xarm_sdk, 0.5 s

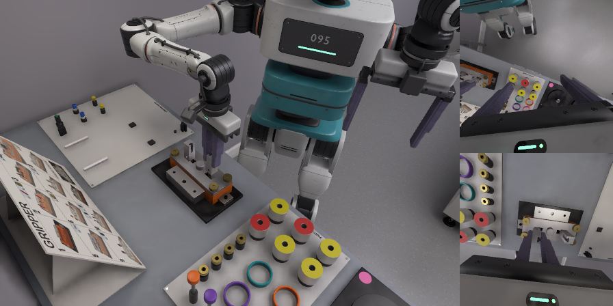R 433 -187 983, -1 1 -100, -49 -87 0, 21. L 407 167 1174, 0 0 -100, 0 100 0, 128. Base. Camera 1012 -13 1613, -69 -15 -71, -29 95 8
right.set_servo_cartesian([433.1, -187.2, 982.9, -179.9, 0.6, -29.3])
right.set_gripper_position(141)
left.set_servo_cartesian([407.2, 167.1, 1174.4, -180.0, 0.0, 180.0])
left.set_gripper_position(850)
base.move(0.0, 0.0, 0.0)

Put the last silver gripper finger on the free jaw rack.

right.set_servo_cartesian([433.0, -187.1, 964.6, -179.9, 0.6, -29.4])
right.set_gripper_position(1)
base.move(-0.2, 0.0, 0.0)
